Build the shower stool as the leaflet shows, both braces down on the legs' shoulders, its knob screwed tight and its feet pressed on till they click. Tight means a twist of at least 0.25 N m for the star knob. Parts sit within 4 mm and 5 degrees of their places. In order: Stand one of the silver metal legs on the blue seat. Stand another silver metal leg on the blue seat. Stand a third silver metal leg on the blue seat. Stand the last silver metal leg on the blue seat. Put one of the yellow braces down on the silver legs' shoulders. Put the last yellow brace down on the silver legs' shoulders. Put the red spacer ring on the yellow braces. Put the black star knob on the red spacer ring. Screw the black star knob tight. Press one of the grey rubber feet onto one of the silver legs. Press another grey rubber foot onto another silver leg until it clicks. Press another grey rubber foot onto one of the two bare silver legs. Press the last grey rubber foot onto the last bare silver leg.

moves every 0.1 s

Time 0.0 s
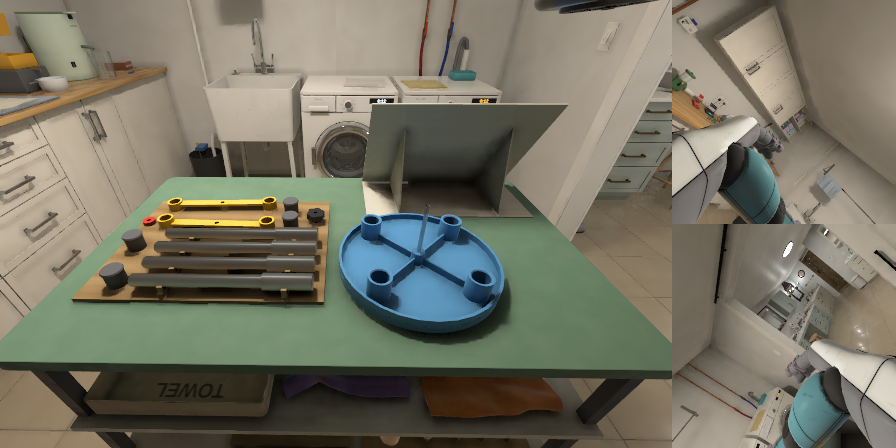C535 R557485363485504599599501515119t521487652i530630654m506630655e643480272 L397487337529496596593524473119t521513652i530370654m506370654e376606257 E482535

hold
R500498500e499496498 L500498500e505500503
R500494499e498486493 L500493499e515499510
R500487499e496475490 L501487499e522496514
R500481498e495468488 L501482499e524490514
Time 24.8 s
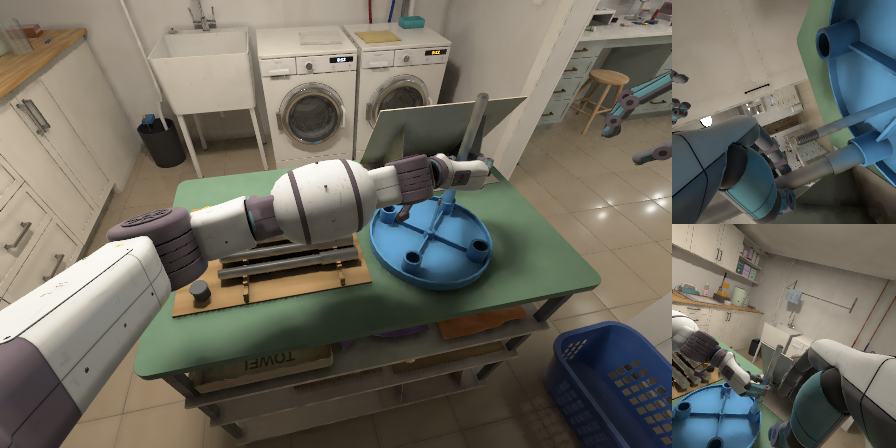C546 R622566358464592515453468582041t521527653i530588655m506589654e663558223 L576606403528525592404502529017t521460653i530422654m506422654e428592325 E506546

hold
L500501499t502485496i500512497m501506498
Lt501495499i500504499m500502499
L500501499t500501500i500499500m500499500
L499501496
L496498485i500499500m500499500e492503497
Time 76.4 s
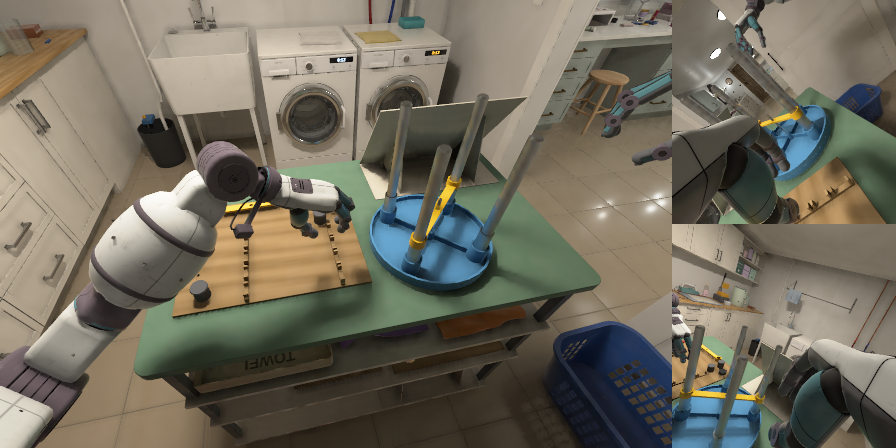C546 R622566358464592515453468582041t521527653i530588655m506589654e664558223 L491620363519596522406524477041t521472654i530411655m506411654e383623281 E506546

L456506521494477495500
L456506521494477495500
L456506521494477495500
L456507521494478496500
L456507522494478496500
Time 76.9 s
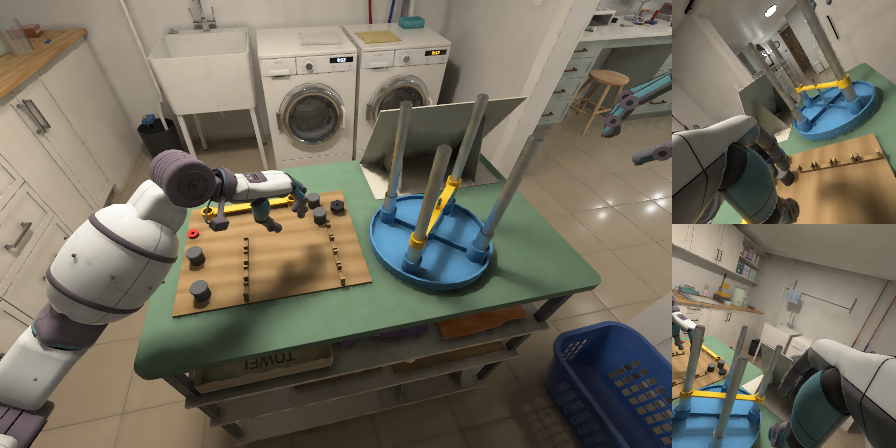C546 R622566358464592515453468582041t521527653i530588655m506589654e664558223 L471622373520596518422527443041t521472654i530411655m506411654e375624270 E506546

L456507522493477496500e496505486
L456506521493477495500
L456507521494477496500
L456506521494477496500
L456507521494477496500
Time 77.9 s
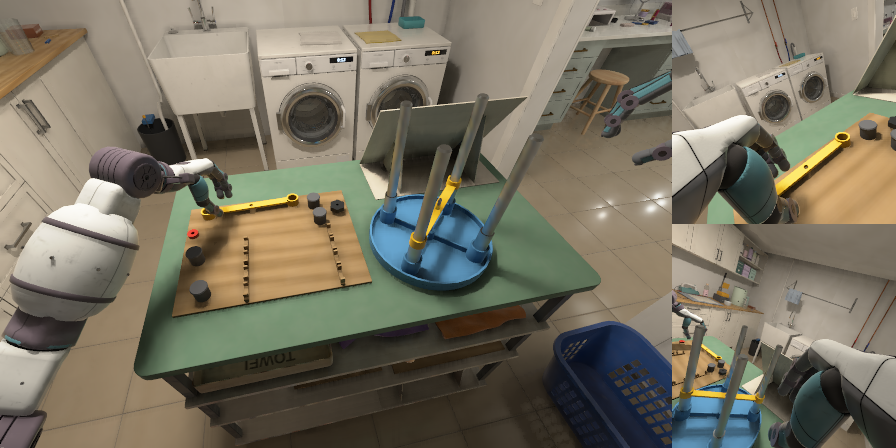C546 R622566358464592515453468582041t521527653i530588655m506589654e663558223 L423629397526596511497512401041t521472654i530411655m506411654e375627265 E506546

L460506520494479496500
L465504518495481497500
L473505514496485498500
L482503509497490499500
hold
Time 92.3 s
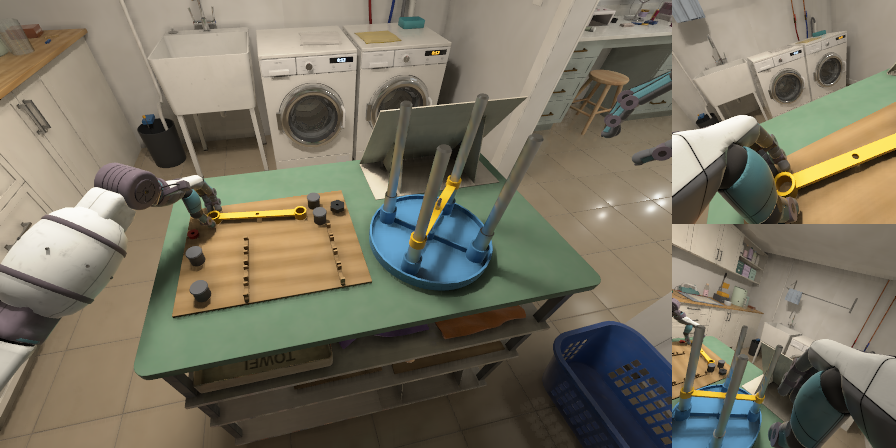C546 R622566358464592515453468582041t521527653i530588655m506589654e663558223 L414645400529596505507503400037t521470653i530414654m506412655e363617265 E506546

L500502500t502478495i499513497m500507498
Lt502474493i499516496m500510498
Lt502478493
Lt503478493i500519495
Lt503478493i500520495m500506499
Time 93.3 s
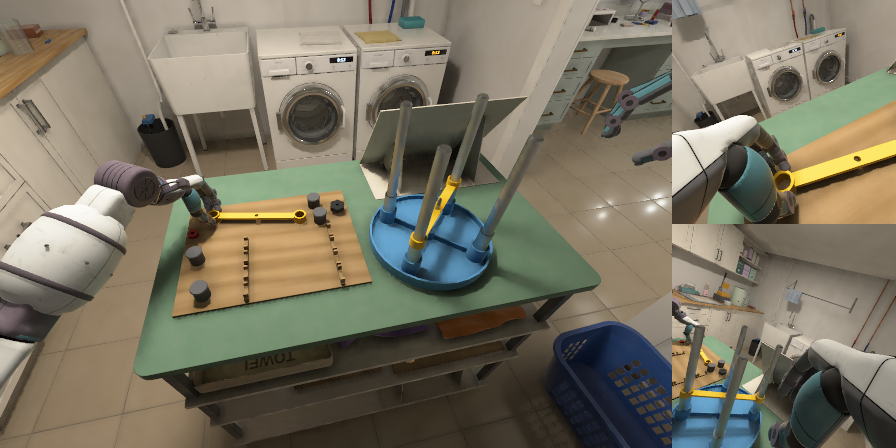C546 R622566358464592515453468582041t521527653i530588655m506589654e663558223 L414644400529596503507501400025t521462652i531416654m505417653e363617265 E506546

L500479501
L500472500
L500466500
L500463500t504480494i499517495m501504499
L500465500t504484495i499514496m501502500e493486509
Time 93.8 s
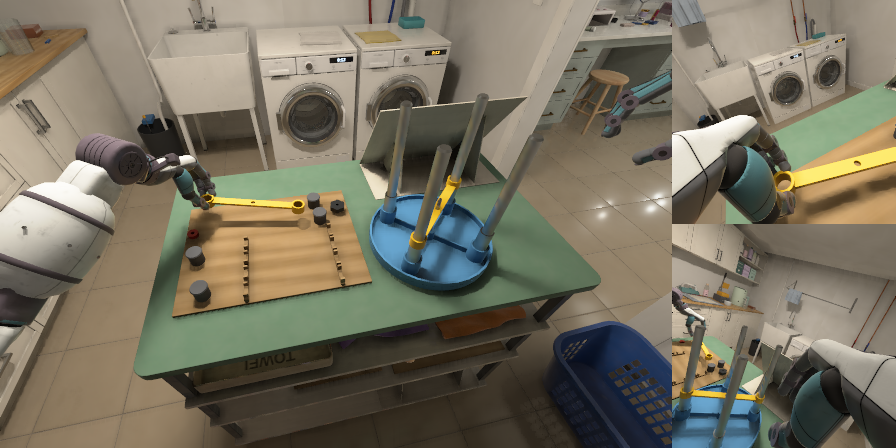C546 R622566358464592515453468582041t521527653i530588655m506589654e663558223 L414629400528596503507501400025t521462652i531416655m506417653e361612269 E506546

L500473500t503485496i499513496
L500484500
hold
L500499500
hold
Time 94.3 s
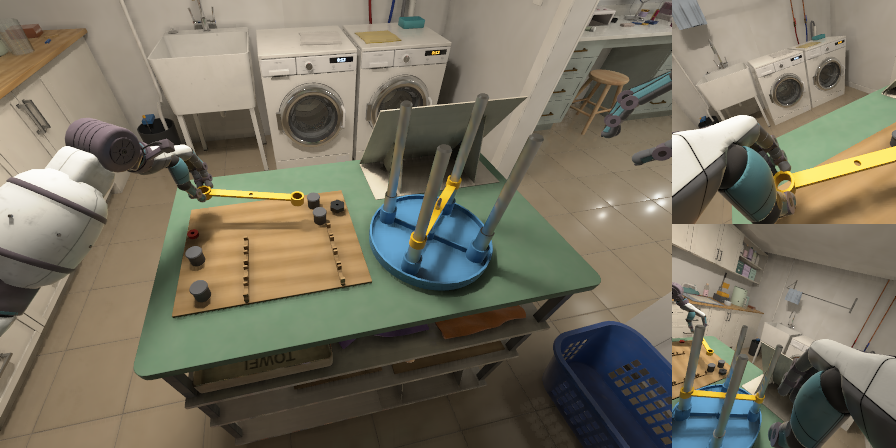C546 R622566358464592515453468582041t521527653i530588655m506589654e663558223 L414623400529596503507501400026t521463652i530416654m506417654e359609271 E506546

hold
hold
L511492500500502499500
L524482500500503499500
L537471500500505499500t504483495i499514496
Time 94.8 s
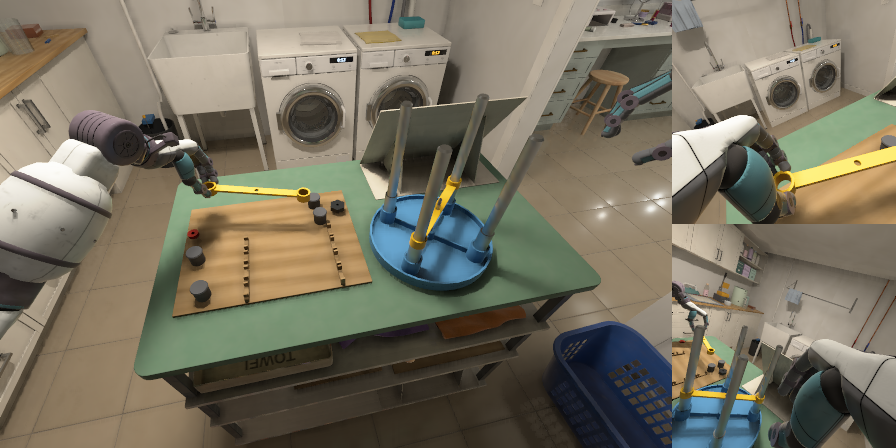C546 R622566358464592515453468582041t521527653i530588655m506589654e664558223 L420618400529596502504501400026t521463652i530416654m506417654e361609273 E506546

L546466500500506499500
L551462500500507499500t504480494i499516495m500504499
L552461500500507499500t504477493i499518495
L552460499499507499500t504476492m500505498
L552460499499507499500
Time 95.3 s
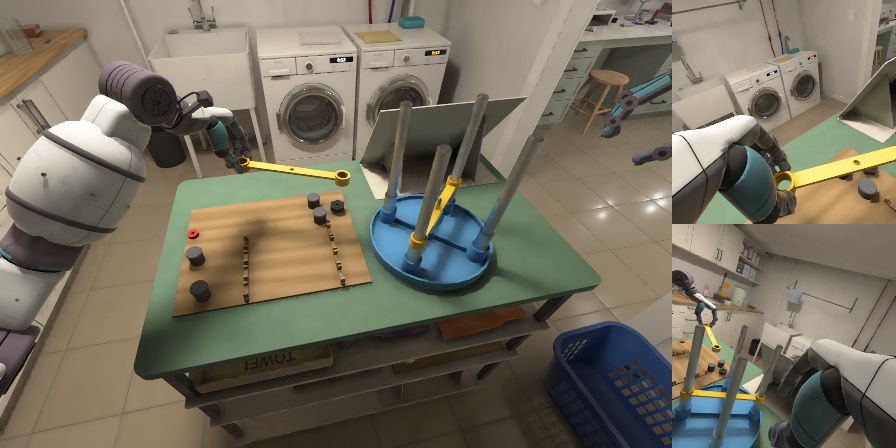C546 R622566358464592515453469582041t521527653i530588655m506589654e663558223 L446599399530595498492501400025t521462652i530416654m506417653e371606289 E506546

L552459500500507499500i499519494m501504499
L553460500500508499500
L553460500500508499500
L553460500500507499500t504480494i499517495m500504499
L553461499499507498500t503485496i499514496m500502500
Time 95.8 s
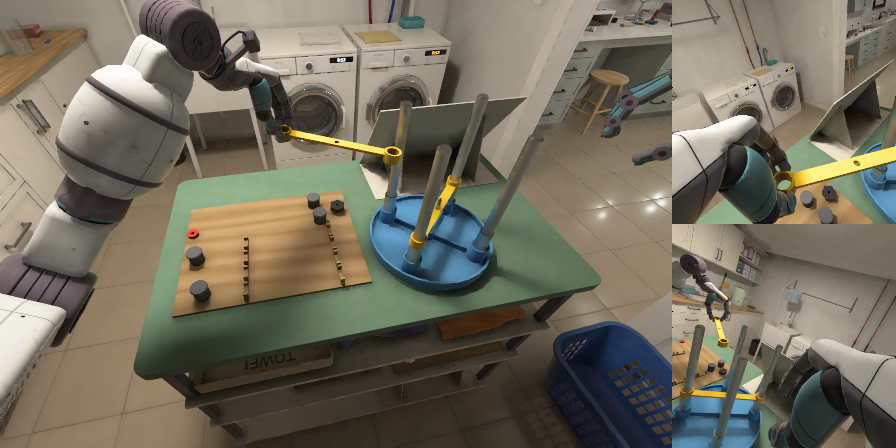C546 R622566358464592515453469582041t521527653i530588655m506589654e663558223 L473578398531595494479501402026t521462652i530416654m506417653e387599307 E506546

L553461499499507498500
L553462500500507499500t503483495i499515496
L555463500500508499500t503484496i499514496
L556465500500508499500t504482494i499516495m500503499
L558467500500508498500t504483495i499515496
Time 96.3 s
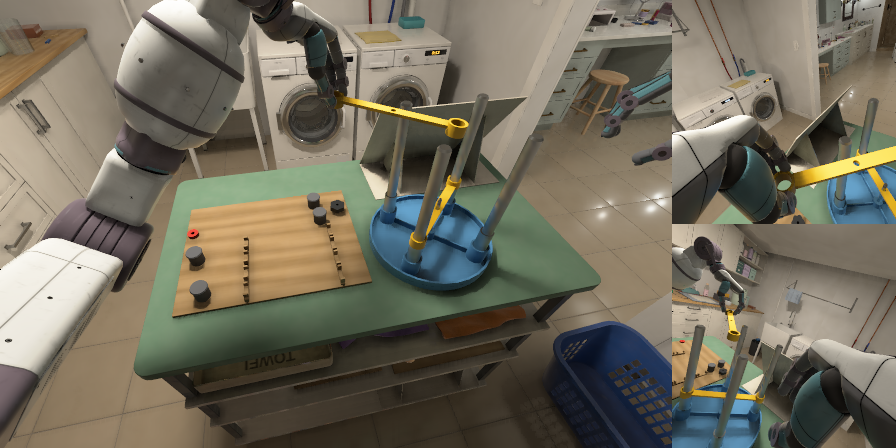C546 R622566358464592515453469582041t521527653i530588655m506589654e663558223 L501559397531595489466500406026t522463652i530416654m506417653e408587323 E506546

L559470499500508498500t503484496i499514496m500502500
L560474499500508499500
L558477499501507499500
L554482500501507499500t503481494i499515495
L540493500500505498500t504479493i499517495m501503499
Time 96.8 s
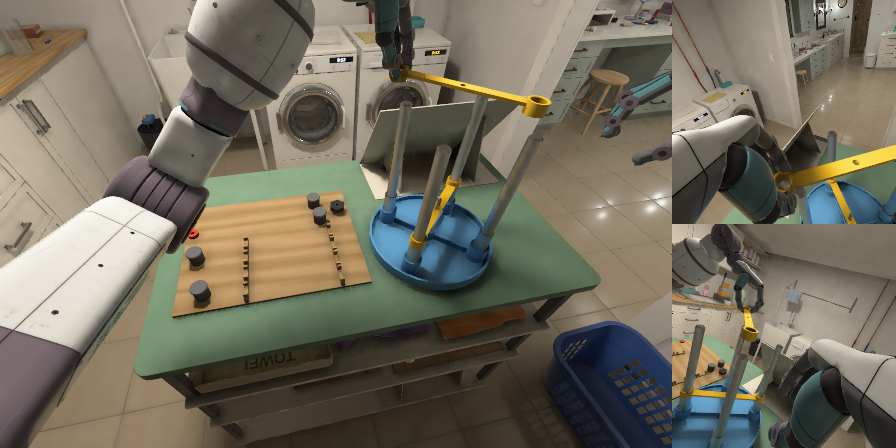C546 R622566358464592515453469582041t521527653i530588655m506589654e663559223 L530548396530594485453500412026t522463653i530416654m505417654e431576333 E506546

L525503500500503499500t504476492i499519494m501504499
L510506500
hold
L499500500
L500500500500500499500
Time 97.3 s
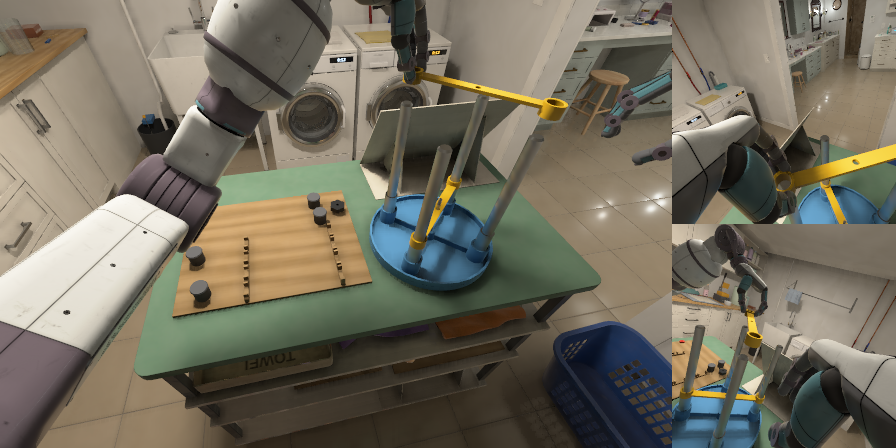C546 R622566358464592515453468582041t521527653i530588655m506589654e664558223 L535549396530594484452501412025t522462652i529416654m506417654e436575333 E506546

L500501500
L499507500500501499500
L498513500500502499500
L498517500500502499500
L498516500500502499500
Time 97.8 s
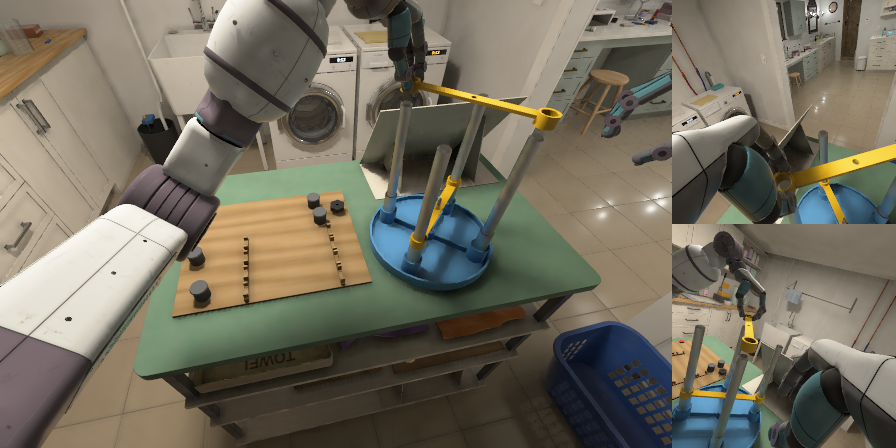C546 R622566358464592515453468582041t521527653i530588655m506589654e664558223 L535554396531594484450502413025t522462652i529416654m506417654e434579332 E506546

L499510499
hold
hold
hold
L500506501
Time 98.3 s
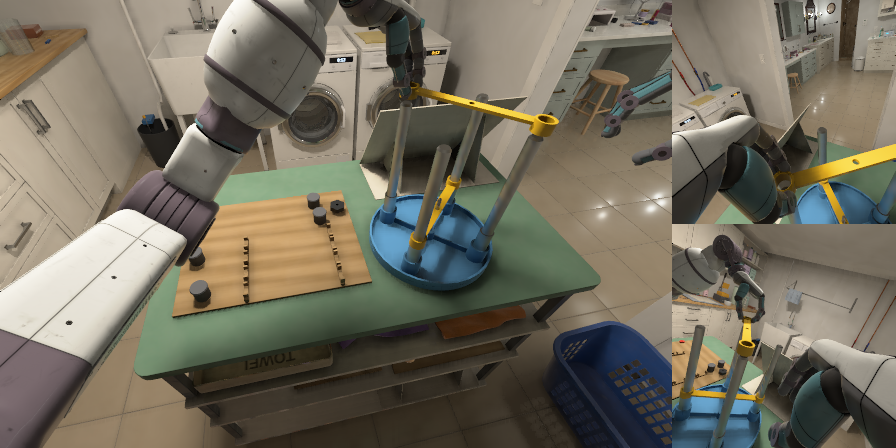C546 R622566358464592515453468582041t521527653i530588655m506589654e663558223 L534556396531594484449502414025t522462652i529416654m506417654e434581331 E506546

L500511501500500500500
L500513501
L500512500
L500513500
L500517500e494508496
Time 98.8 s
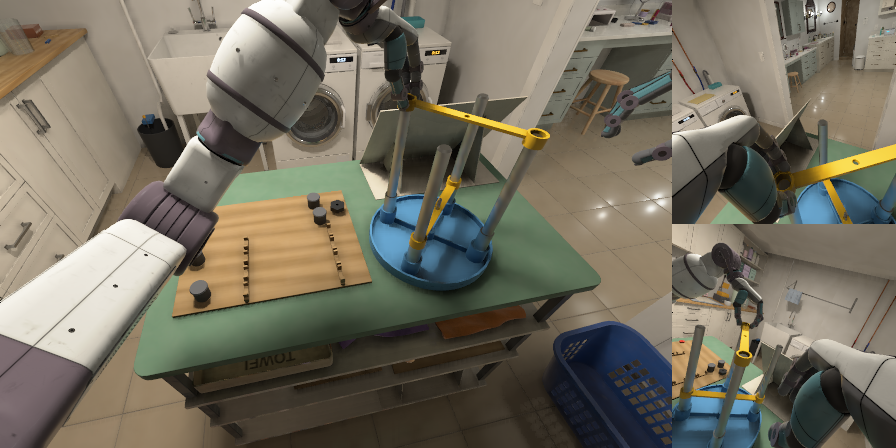C546 R622566358464592515453468582041t521527653i530588655m506589654e663558223 L534563396531594484449502414025t522462652i529416654m506417654e433585329 E506546

L500526500t502477492i500519494
L500536500
L500543500
L500543500
L500544500t503480494i499518495m500503499
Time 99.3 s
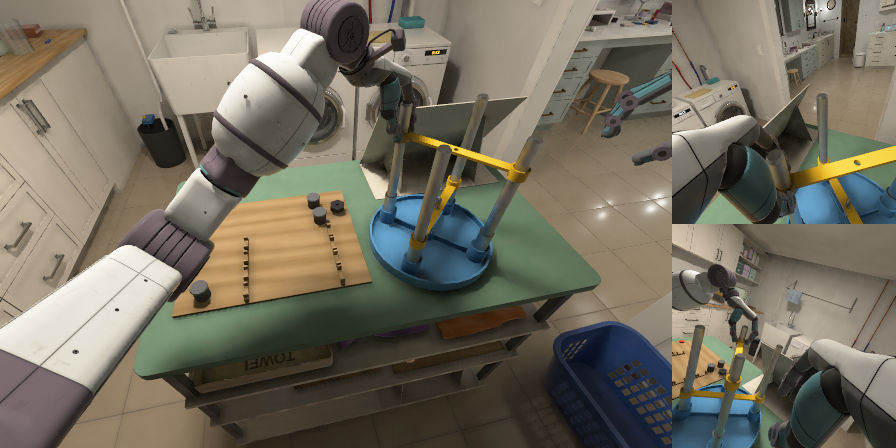C546 R622566358464592515453468582041t521527653i530588655m506589654e663558223 L534582396531594484449502414025t521462652i530416654m506417654e429595324 E506546

L500544499t502485496i499514496m500502500
L500545499
L499543500
L500539500
L500532500
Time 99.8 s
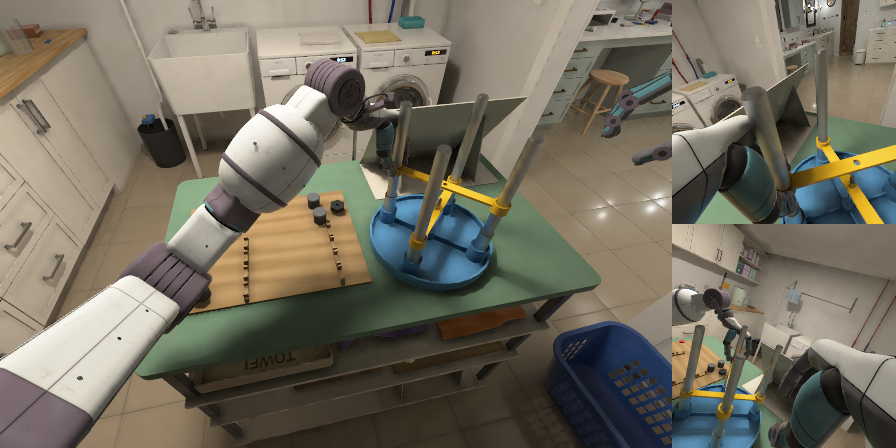C546 R622566358464592515453468582041t521527653i530588655m506589654e663558223 L535604396531594484449502414026t521463653i530416654m506417654e427606317 E506546

L500519500
hold
Lt503483495i499515496
hold
L500500500500501500500t503479493i499518495m500503499
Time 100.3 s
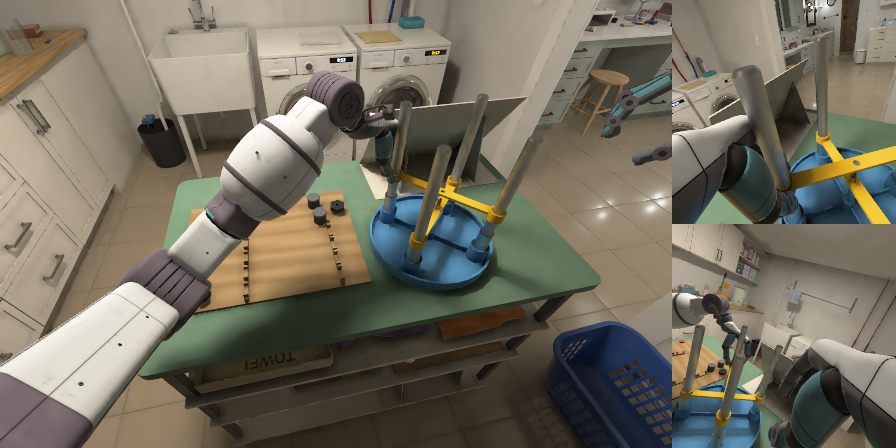C546 R622566358464592515453468582041t521527653i530588655m506589654e663558223 L534607396531594484449502414026t521463653i530416654m506417654e426608315 E506546

L500503500t503485495i499514496m500502499
L500505501
L500508501m501501500
L500508500
L500509499
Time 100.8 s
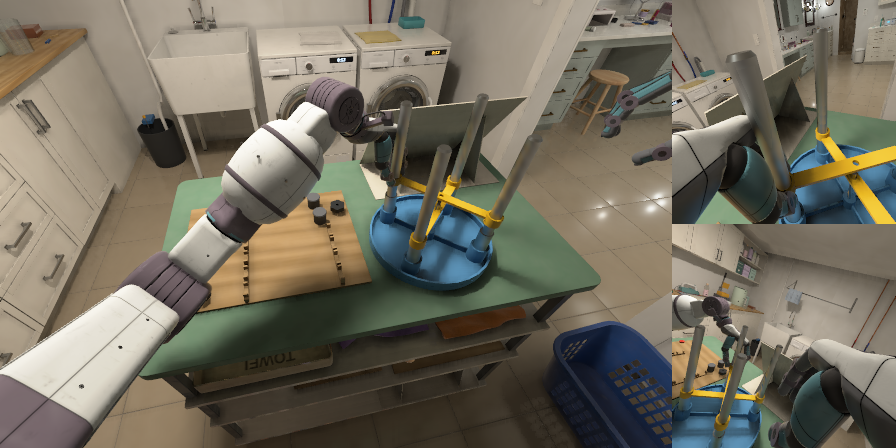C546 R622566358464592515453468582041t521527653i530588655m506589654e663558223 L534610396531594484449502414026t522463652i530416654m506417654e426609315 E506546

L500510500
L500513500
L500516500
L500518500
L500517500
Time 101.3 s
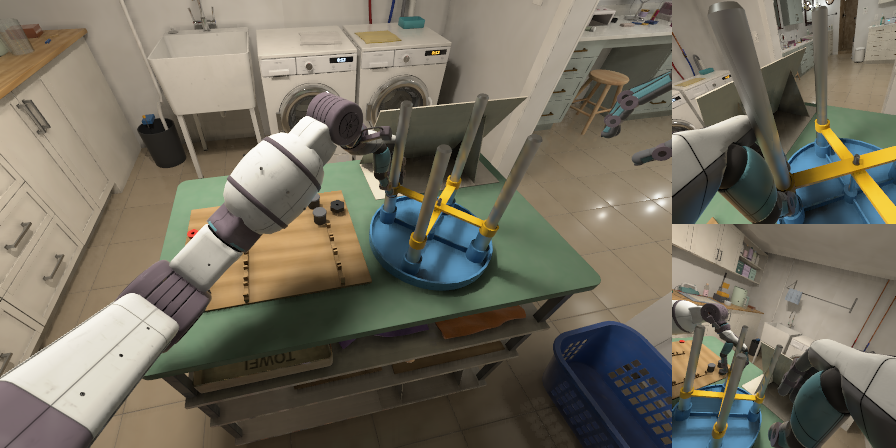C546 R622566358464592515453468582041t521527653i530588655m506589654e663558223 L534617396531594484449502414026t522463652i530416654m506417654e426612312 E506546

L500511500
hold
Lt501485496
hold
Lt501488497i500511497
Lt500496499i500504499m500501500
Lt501500500i500499500m500499500
Lt500501500
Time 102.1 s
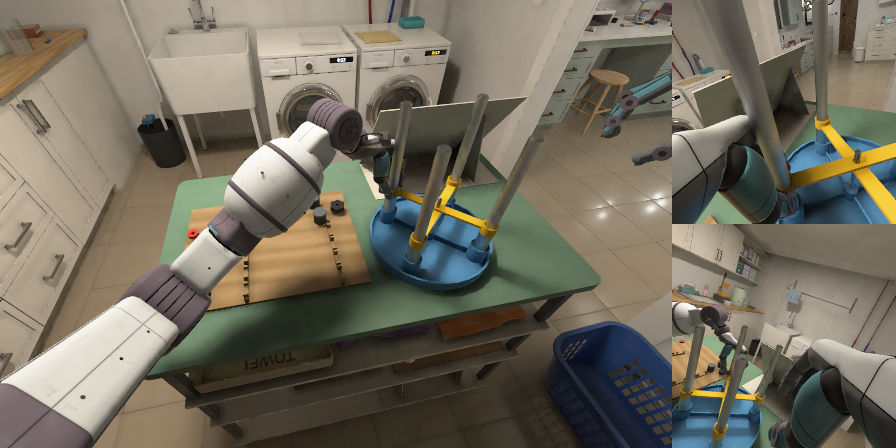C546 R622566358464592515453468582041t521527653i530588655m506589654e663558223 L535619396531594484449502414028t522464652i530415654m506417654e426614311 E506546

Li500499500m500498500
Lt500501500
Lt500503500i500497500m500496500
Lt500509500i500493500m500493500
Lt500510500i500493500
Li500497500
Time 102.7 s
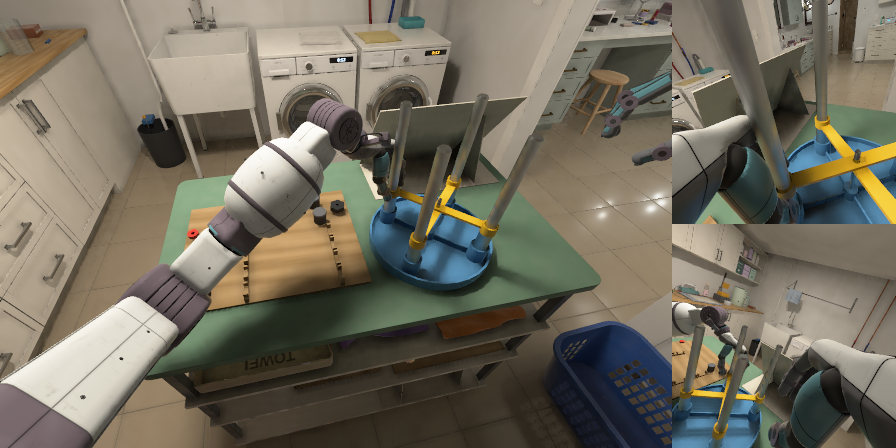C546 R622566358464592515453468582041t521527653i530588655m506589654e663558223 L535619396531594484449502414046t522474652i530407654m506408654e426614311 E506546

Lt500504501
hold
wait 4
L498499501
L489494507
L476489514500500501500t500497500i500501500m500501501
